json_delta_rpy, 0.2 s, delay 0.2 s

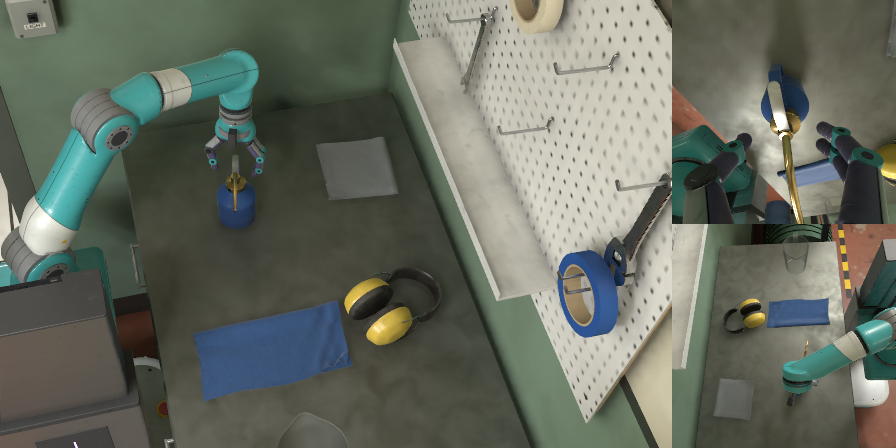R 200 -379 147, -17 7 -98, -35 -94 0, 64, tips 0 -40 122, 10 39 123, -10 39 123. Camera -935 -190 1629, 53 -19 -82, -26 -96 6

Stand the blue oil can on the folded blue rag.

{"arm": {"position": {"x": -1.8, "y": 0.0, "z": -11.9}}}
